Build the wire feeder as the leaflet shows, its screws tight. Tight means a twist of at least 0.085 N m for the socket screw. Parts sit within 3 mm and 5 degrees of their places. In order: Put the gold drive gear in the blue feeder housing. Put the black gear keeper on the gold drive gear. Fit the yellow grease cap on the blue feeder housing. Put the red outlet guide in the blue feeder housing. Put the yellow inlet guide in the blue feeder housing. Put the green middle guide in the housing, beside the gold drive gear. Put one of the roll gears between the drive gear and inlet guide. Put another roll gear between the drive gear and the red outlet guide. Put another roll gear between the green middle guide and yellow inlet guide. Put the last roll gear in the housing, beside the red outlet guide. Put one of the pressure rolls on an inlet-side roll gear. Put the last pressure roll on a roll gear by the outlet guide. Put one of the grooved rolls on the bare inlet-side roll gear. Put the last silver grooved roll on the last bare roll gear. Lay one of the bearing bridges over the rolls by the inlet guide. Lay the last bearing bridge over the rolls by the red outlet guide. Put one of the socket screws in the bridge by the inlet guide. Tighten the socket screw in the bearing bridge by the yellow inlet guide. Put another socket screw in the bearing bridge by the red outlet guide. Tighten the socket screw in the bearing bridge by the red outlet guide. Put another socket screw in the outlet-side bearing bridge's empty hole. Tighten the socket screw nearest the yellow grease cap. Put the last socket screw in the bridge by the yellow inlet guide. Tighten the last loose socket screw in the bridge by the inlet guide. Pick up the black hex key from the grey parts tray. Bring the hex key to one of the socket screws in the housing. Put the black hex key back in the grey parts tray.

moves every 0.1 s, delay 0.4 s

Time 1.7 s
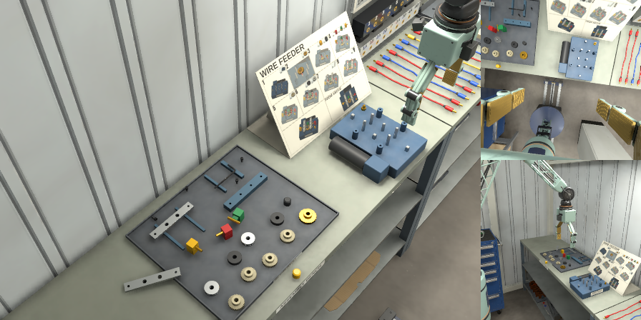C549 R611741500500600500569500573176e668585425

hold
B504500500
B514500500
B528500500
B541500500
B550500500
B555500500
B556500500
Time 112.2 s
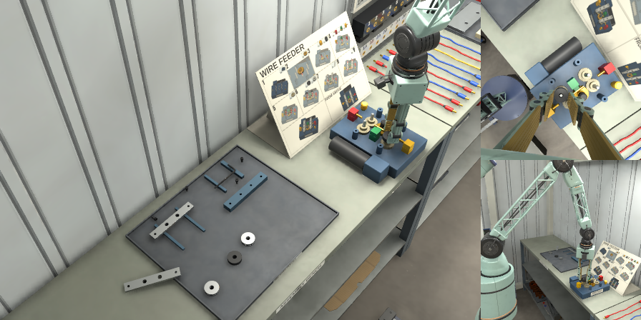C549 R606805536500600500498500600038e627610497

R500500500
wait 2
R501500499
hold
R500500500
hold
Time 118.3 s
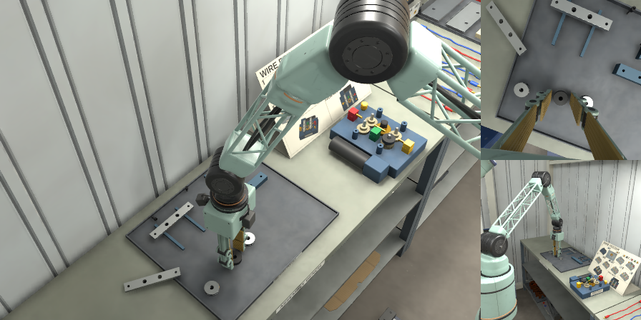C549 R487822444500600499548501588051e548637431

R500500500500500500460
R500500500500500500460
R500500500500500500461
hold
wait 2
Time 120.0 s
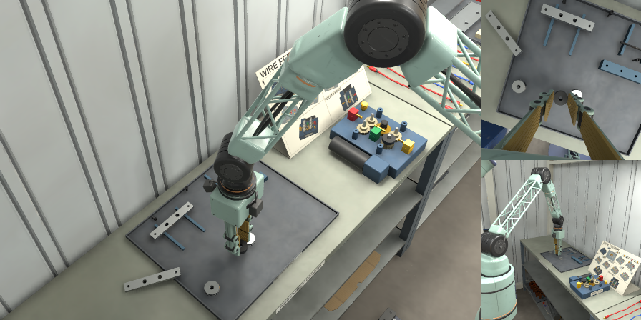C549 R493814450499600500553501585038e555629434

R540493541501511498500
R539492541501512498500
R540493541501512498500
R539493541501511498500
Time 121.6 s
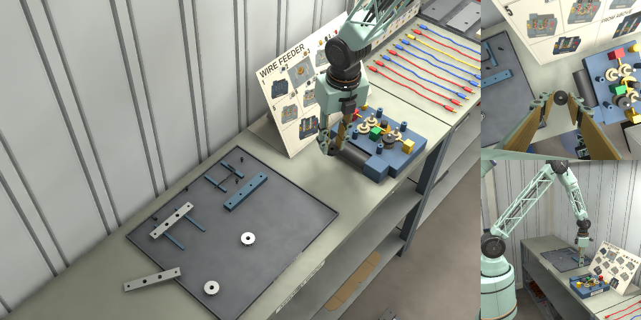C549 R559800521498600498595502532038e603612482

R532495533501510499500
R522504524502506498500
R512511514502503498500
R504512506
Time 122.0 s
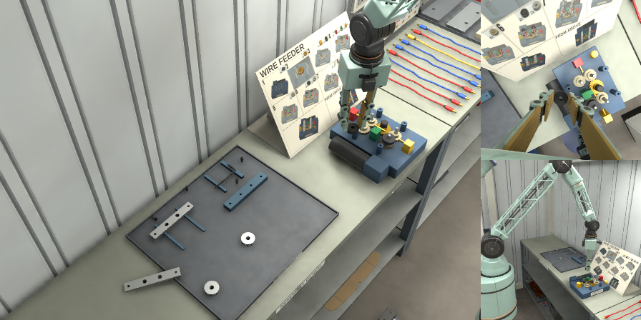C549 R579796541499600499599502513038e615611491

R501507501
hold
R499500500
hold
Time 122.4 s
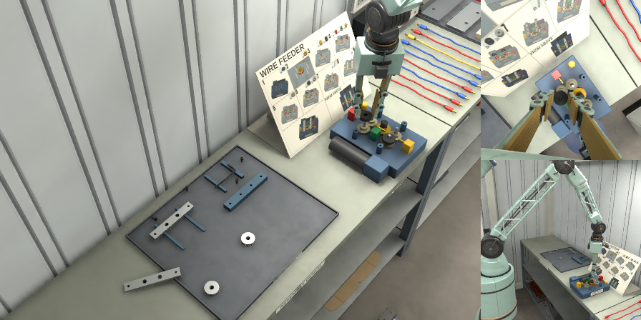C549 R589797552499600499600501502038e622613498

hold
R500503500
R501505500
R500506500
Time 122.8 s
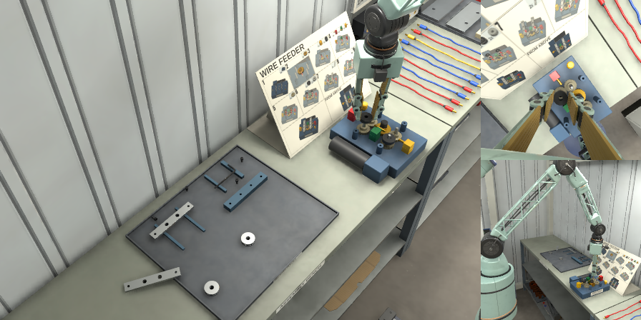C549 R589799553500600500600500502038e621614498

R500506500
R500509500
R500511500
R500510500
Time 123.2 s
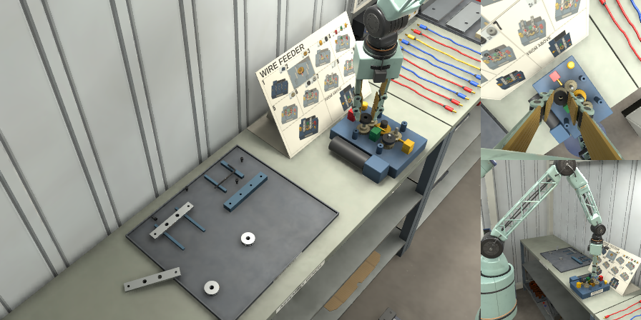C549 R589800553500600500600500502038e620615499

R500506500
R500502500
hold
R500500500
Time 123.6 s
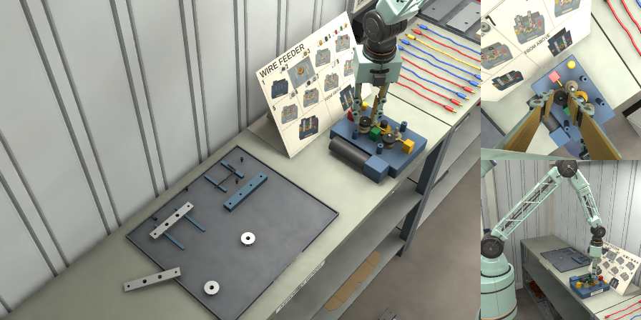C549 R589804553500600500600500502038e619618501

hold
R500500500500501500510
R500500500500501500505
hold
hold
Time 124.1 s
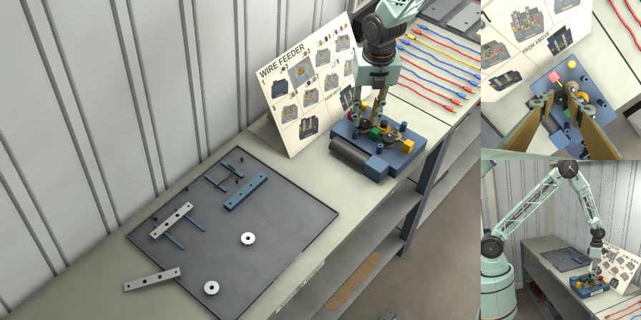C549 R589806553500600500600500502038e619619502

hold
hold
hold
hold
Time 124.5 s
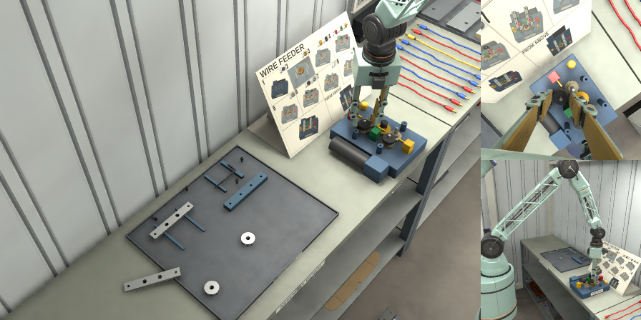C549 R589806553500600500600500501044e618619502

R499489499
R497478497500499500509
R485479484500496500500
R471490470499493500500
R461499461499492499500
R459503457500491500500
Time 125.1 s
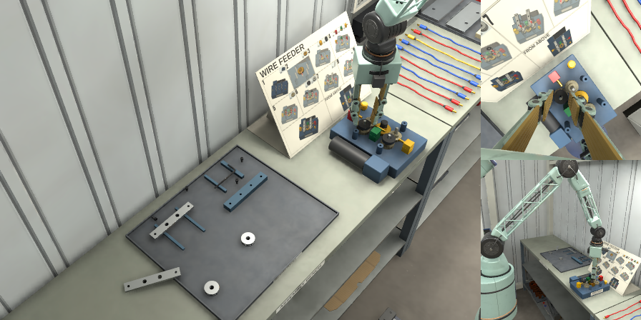C549 R589805553500600500600500501043e619618501

R458507456499491500500
R458506456499490500500
R457506456499490501500
R458506455498491501500
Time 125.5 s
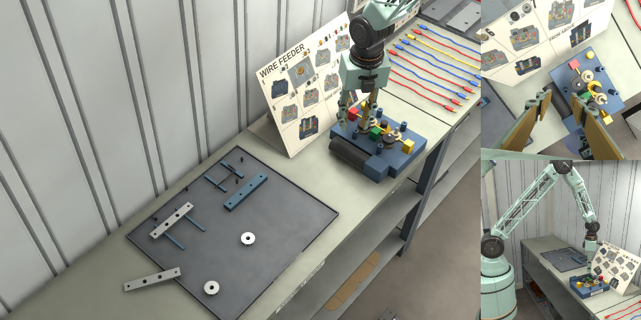C549 R576799539500600501599500512052e613613492

R458507455498491501500
R457507456498490502500
R458506456499490502500
R458505456499491501500
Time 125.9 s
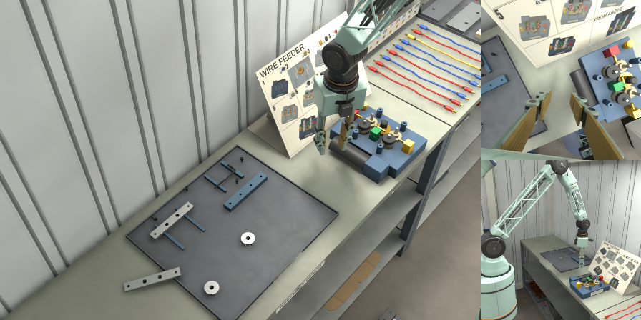C549 R557801519501600501597499526052e599613480

R457506455498491501500
R457506456498490502500
R457506457498490502500
R458506456498491501500
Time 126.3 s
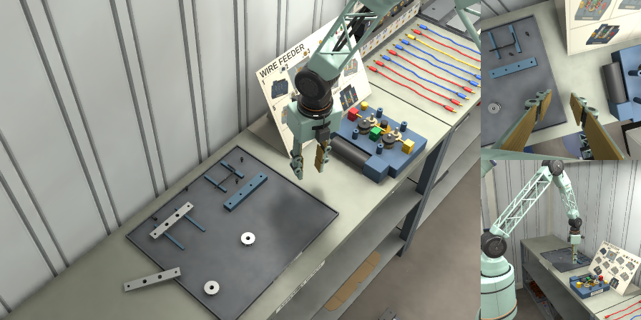C549 R539804499501600502592498540052e586615468

R457506456498491502500
R458507456498491502500
R461506460499491502500
R466507466499492502500
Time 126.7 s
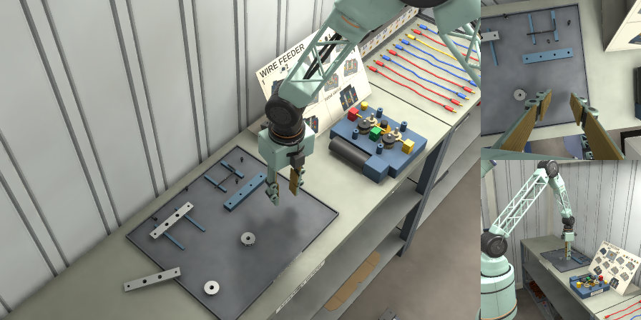C549 R521806480501600501585498553052e573619455

R478511477
R488516488498498502500
R496514496
R499508500
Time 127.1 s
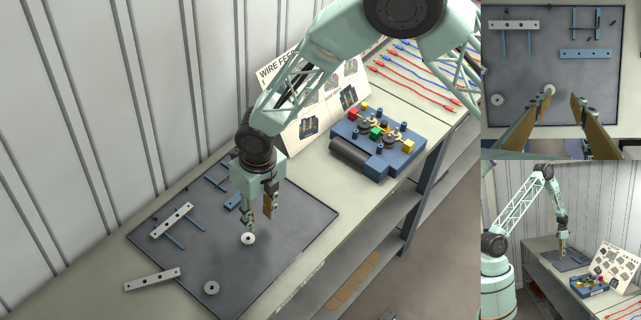C549 R503809461501600501577498564052e563624442

R500503501
hold
R500500500500500500500
hold
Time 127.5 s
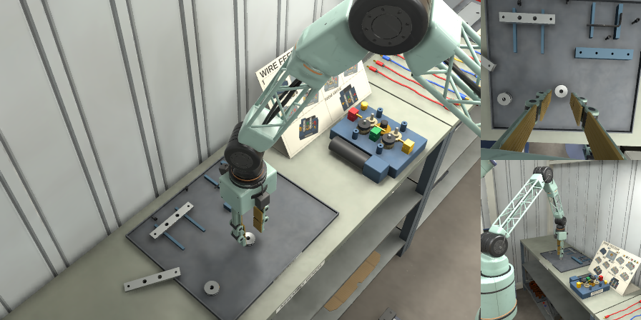C549 R499815456501600500575499566052e557629438

hold
R500508500
R500514500
R500515500
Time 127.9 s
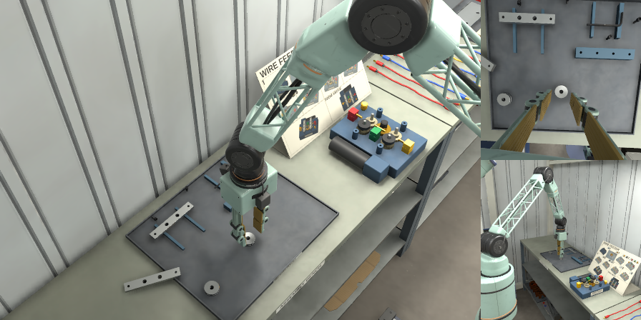C549 R499815456500600500575500566052e557629439

R500510500
R500507500
hold
R500501500
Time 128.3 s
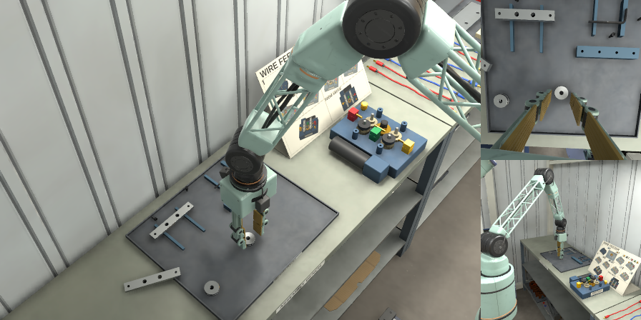C549 R499819456500600500575500566052e555631439

hold
R500500500500500500460
R500499500500500500460
R500500500500500500460
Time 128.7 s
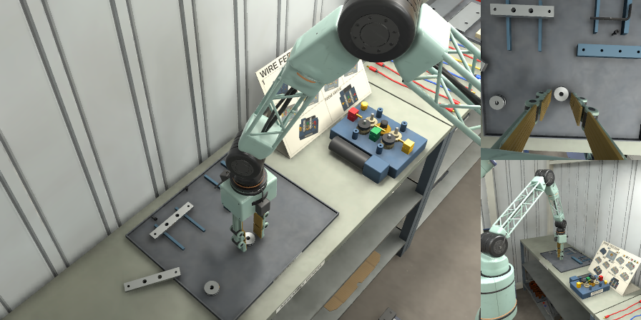C549 R499822456500600500575500566052e553634440

hold
R500500500500500500460
R500500500500500500490
R500500500500500500490
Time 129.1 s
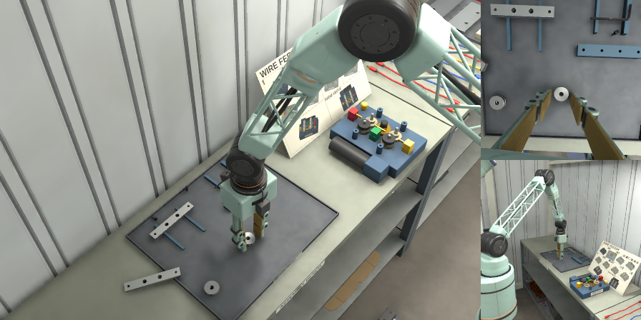C549 R499822456500600500575500566049e553634440

R500500500500500500490
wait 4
R501489501
R504478503500499500500
R519476513500495500500
R534484525500491500500
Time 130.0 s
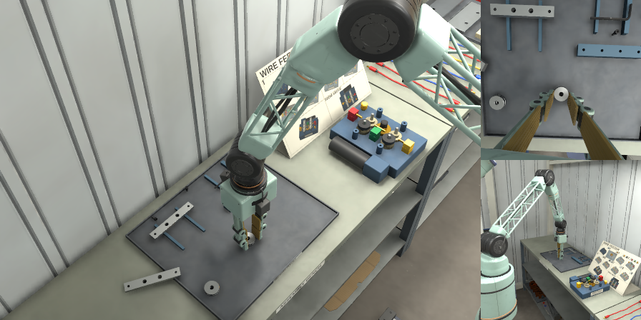C549 R499822456500600500575500566038e553634440

R544488533499489500500
R547489535499488499500
R548491535500488498500
R549492536501488498500
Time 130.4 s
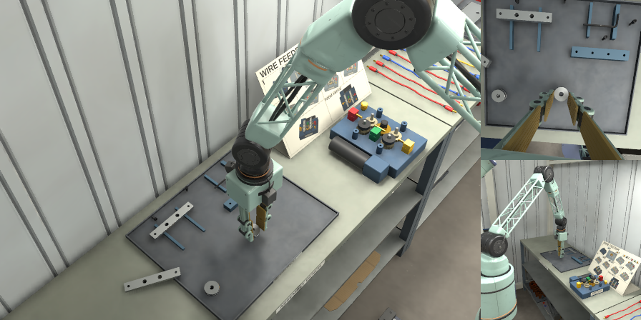C549 R504814460499600501571500570038e559628440

R549492536501487498500
R548492535501487498500
R548492535501488498500
R548492535501488497500
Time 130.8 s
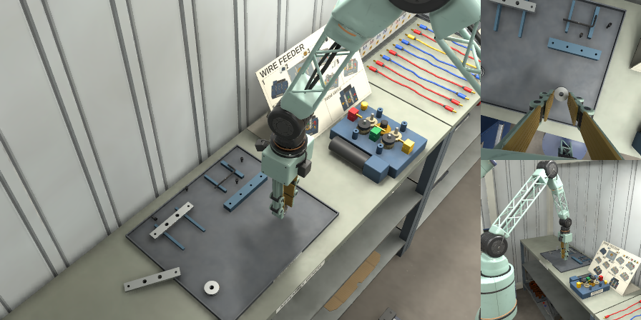C549 R525809476498600499557502582038e571620452

R548491536501487497500
R549492535501487498500
R549492536501488498500
R549492536501488498500
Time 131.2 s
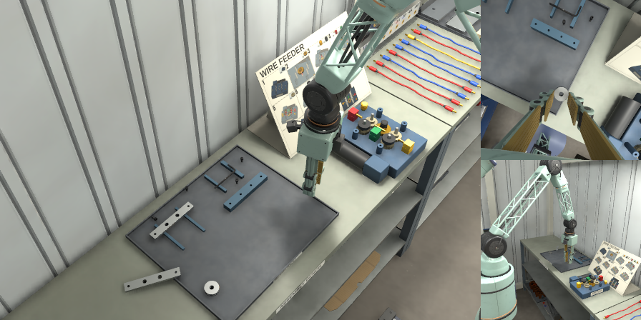C549 R546806492498600499540502592038e585614464

R549492536502487498500
R548492536502487498500
R548491535501488498500
R549492536501488497500
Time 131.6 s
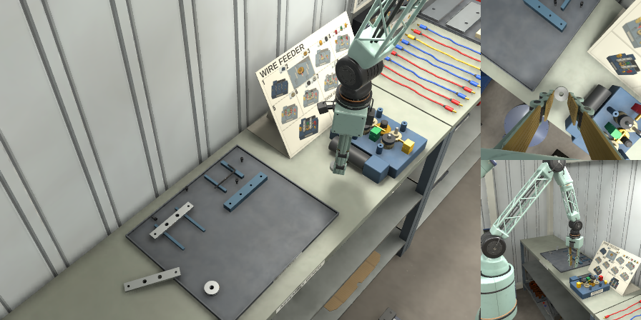C549 R567802508498600498521502598038e600610475

R549492536501487498500
R548492536501488498500
R545493534501489498500
R540495530502490497500
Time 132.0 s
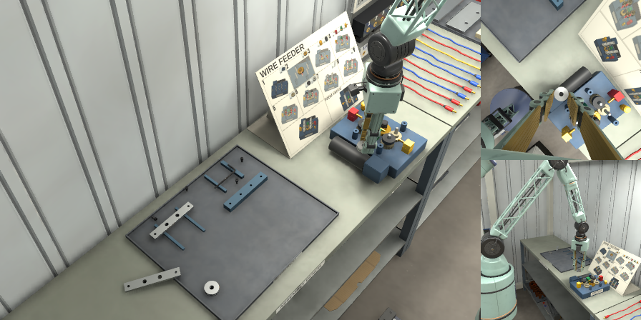C549 R588799524498600499502501600038e616606484

R529503521502493497500
R516510512502496498500
R506511506501498498500
R501507502
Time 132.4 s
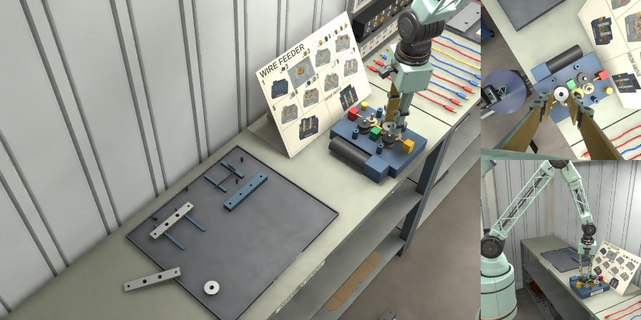C549 R608795539498600498484501599038e631605492

hold
R500501500
hold
hold
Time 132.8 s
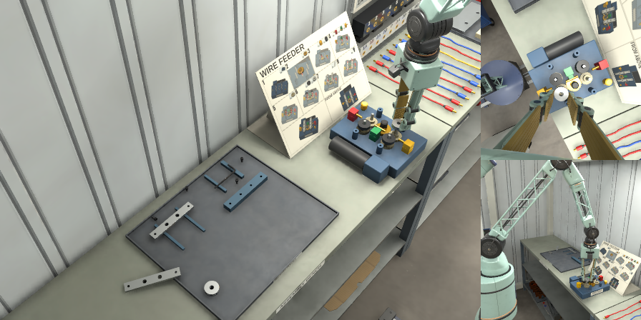C549 R614799544500600499478501598038e635608497

R500502501
R500505501
R500507500
R500507500
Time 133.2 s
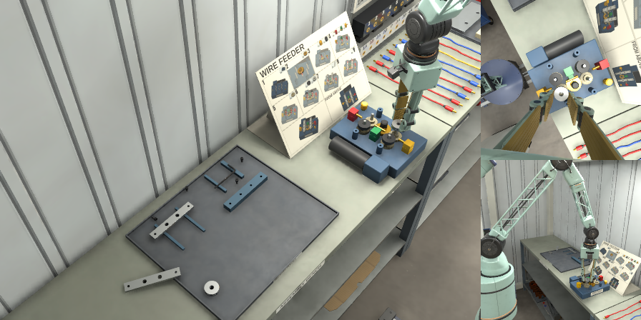C549 R614799544500600500478500598038e635608498

R500508500
R500510500
R500509500
R500506500
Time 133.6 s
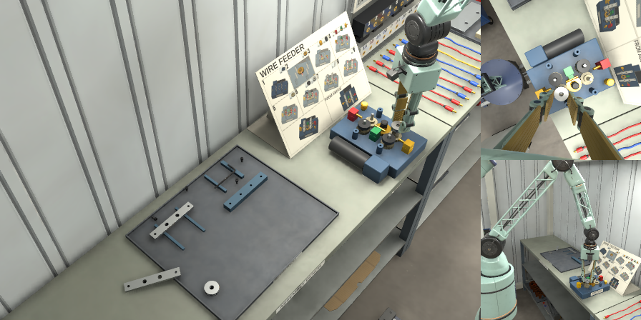C549 R614801544500600500478501598038e634609499

R500503499
hold
R500500500
hold
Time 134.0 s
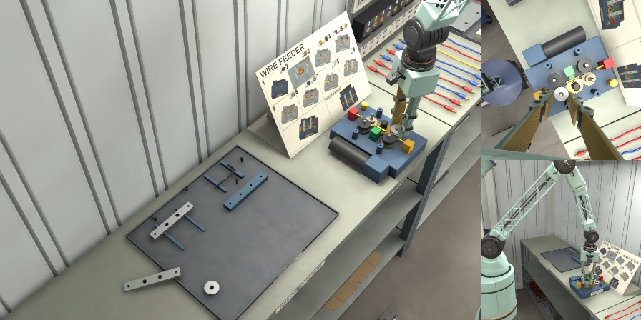C549 R614805544500600500478500598038e633612502

R500500500500500500510
R500500500500500500505
hold
hold
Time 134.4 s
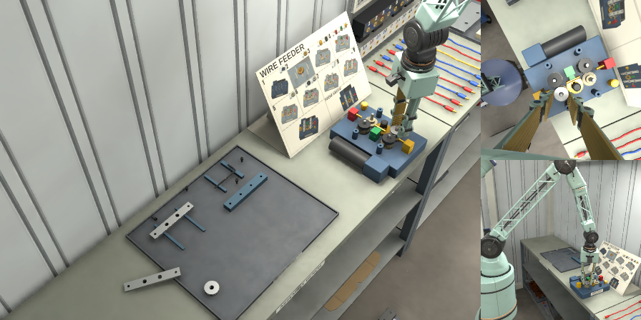C549 R614806544500600500478500598038e633613502

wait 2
R500489499
R497478497500500500509
R484478486
R469487474
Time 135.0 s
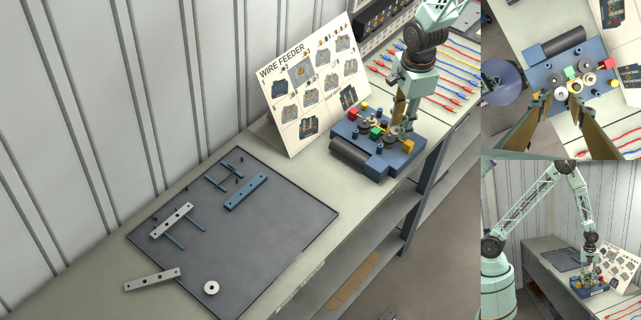C549 R614806544500600500478500598043e633613502

R458496465
R455501461
R453505461
R453505460
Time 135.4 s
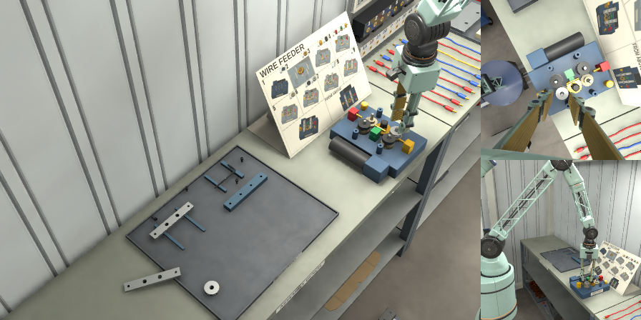C549 R612799542500600500478500598043e633608496

R454505460
R453505459
R453505459
R453505460
